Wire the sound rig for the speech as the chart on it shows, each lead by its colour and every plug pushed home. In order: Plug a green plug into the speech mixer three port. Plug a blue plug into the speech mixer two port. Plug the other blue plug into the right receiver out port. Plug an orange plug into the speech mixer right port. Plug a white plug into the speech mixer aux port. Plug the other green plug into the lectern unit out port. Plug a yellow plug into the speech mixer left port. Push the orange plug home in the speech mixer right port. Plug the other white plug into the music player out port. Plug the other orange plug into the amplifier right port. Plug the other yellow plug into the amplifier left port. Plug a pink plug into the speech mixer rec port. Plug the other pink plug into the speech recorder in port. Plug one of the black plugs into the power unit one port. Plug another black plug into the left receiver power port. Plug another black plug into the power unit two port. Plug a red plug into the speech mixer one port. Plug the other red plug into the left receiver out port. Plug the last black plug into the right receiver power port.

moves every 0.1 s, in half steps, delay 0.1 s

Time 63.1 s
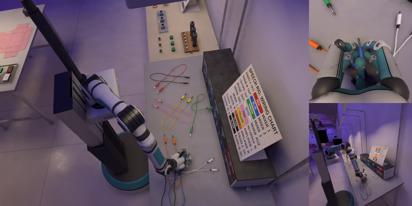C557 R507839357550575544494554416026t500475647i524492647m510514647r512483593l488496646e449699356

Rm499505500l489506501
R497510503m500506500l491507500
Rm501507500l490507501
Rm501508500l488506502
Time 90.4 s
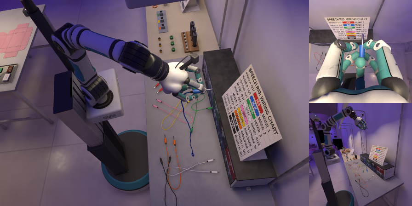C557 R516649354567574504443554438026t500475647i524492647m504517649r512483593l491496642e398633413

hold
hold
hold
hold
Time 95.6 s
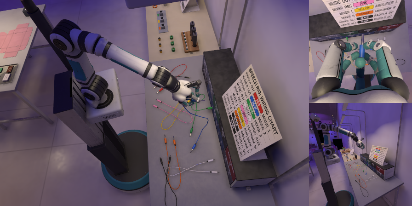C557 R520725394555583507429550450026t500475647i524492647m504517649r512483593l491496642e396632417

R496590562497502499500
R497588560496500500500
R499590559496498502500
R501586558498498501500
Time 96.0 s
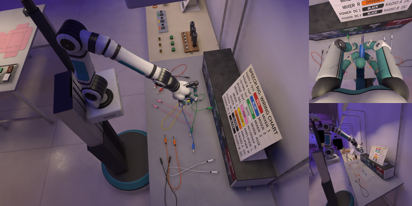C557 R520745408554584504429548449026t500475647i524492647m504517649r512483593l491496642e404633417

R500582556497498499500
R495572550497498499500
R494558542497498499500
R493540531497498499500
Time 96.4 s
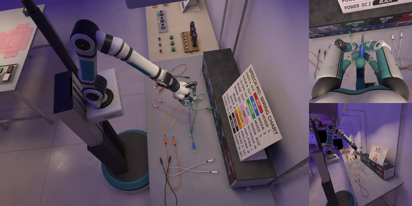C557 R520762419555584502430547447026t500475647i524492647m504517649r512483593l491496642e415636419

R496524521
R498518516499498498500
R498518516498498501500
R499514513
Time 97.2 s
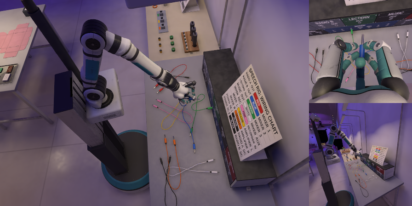C557 R519769425555584502431546445026t500475647i524492647m504517649r512483593l491496642e421637420

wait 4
R498498496
hold
hold
hold
R498510505499498503500
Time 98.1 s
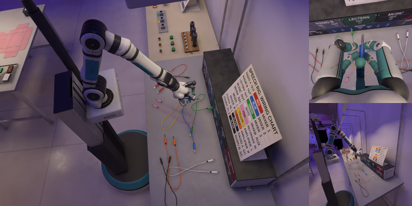C557 R519769425555584502431546445026t500475647i524492647m504517649r512483593l491496642e421637420

R498520512
R498518512501498502500
R498514510501498502500
R499512507501498502500
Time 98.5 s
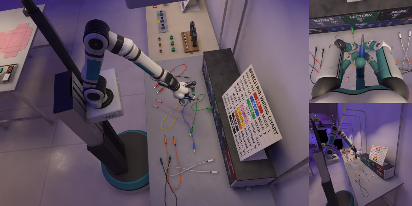C557 R519772427553585502430545444026t500475647i524492647m504517649r512483593l491496642e425639421

R498510505503498501500
R496512506
R496514506
R496512506504496500500
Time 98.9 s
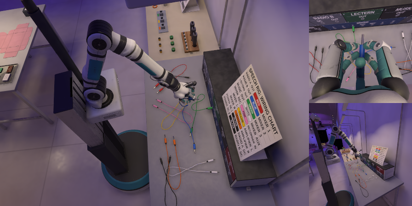C557 R519776429551586503430544443026t500475647i524492647m504517649r512483593l491496642e427640422

R496512506e511506500
R495512504e522498502
R498520510e529504503
R498536516505496502500
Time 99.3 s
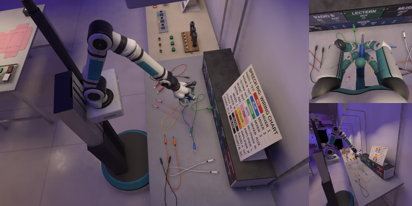C557 R519777430551586504431544443026t500475647i524492647m504517649r512483593l491496642e429641422

R500550530507496501500
R501570543510496498500
R501582549507496495500
R500584552504496494500
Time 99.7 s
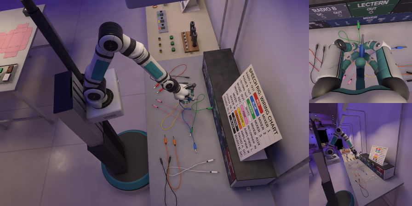C557 R519788436551586509432547443026t500475647i524492647m504517649r512483593l491496642e438646424

R497586551501496493500
R499586550496496491500
R505586548493496488500
R515586546490496487500
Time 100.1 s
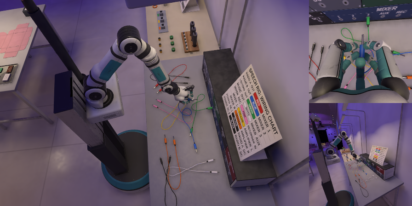C557 R520810450556582510437550441026t500475647i524492647m504517649r512483593l491496642e457664437

R531582537489498485500
R547574528490500482500
R561558516495500487500
R568542508499502492500
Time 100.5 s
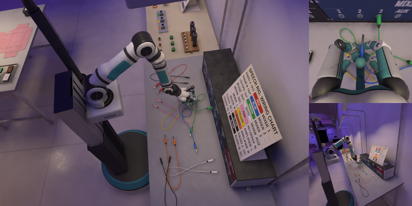C557 R529828457564577505443552436026t500475647i524492647m504517649r512483593l491496642e466683446

R560522503502502495500
R544506501
R523496499
hold
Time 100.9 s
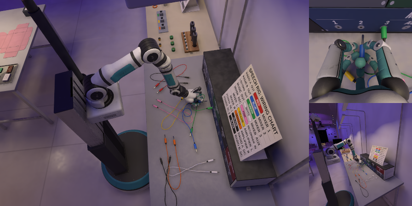C557 R541832459566575505444554437026t500475647i524492647m504517649r512483593l491496642e469689445

R499496498
hold
hold
R505496502499494507500
R513494505499490513500
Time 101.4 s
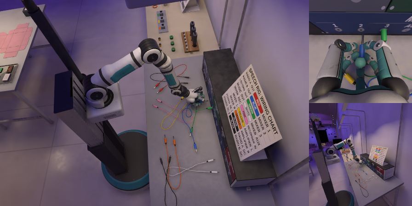C557 R541832459566575505444554437026t500475647i524492647m504517649r512483593l491496642e469689445

R514494503500494511500
R510498498
R507498497
R506498498
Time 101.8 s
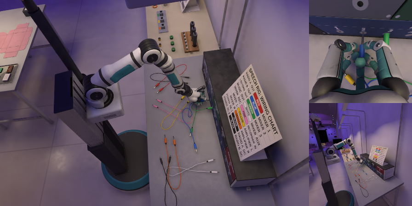C557 R544832460561579507444549434026t500475647i524492647m504517649r512483593l491496642e469688443

R506498498
R506498498
R504496498
hold
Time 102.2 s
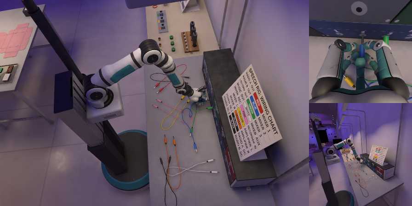C557 R546832460561579507444549434026t500475647i524492647m504517649r512483593l491496642e470688443

hold
hold
R504498498
R508498499
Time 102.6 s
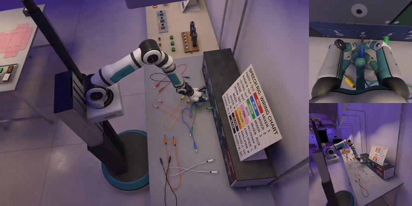C557 R546832460561579507444549434026t500475647i524492647m504517649r512483593l491496642e470688443

R510498498
R510496498
hold
hold
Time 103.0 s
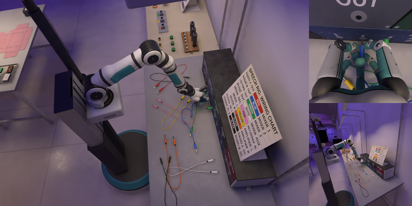C557 R548832460561579507443549434026t500475647i524492647m503518649r512483593l491497642e470689443

hold
Rm502503500l495498500
Rm503504500
hold
Rl495498500
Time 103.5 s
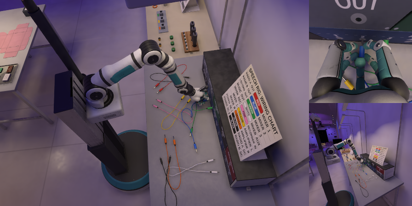C557 R548831460561579507444550434029t500475647i524492647m505521649r512483593l486496642e470689443

Rm501499500l495499500
Rm503497499l493498502
Rm505497499l494498503
R499498498m506499499l497499502
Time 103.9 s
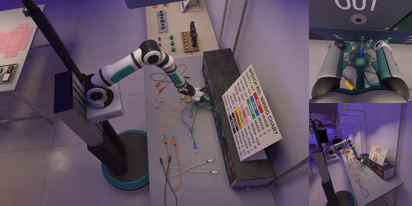C557 R548831460561579507444550434028t500475647i524492647m508519648r512483593l480494643e470689443

Rm505500499l500499502
Rm503500499
Rl500500501
Rl499500502
R497498497
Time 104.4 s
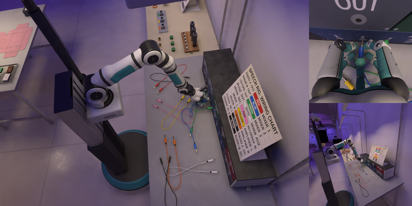C557 R549831460561579507444550434029t500475647i524492647m512518647r512483593l480493645e470689443

R483504496500502496500
R472510495501504491500
R465514495501506491500
R468514496501506491500
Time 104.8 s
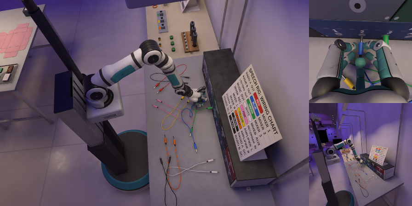C557 R544833459565576506444552436029t500475647i524492647m513518647r512483593l478493647e470690444

R480508498500504494500
hold
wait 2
Rm497495500l506502500
Rm495492497l510503497
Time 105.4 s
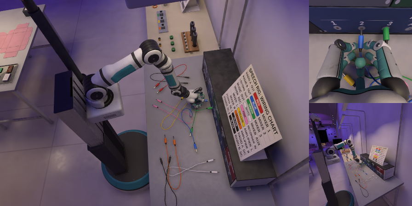C557 R541835459567574504444554436029t500475647i524492647m513518647r512483593l478493647e470691446

Rm495492497l510503496
Rm494491495l511504494
Rm494492496l510503495
Rm494492496l509503496
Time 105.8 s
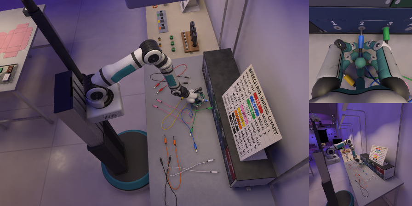C557 R541835459567574504444554436022t500475647i524492647m507509643r512483593l490497643e470691446

Rm495493496l508503496
Rm494492495l509503495
hold
Rm493492494l509504494
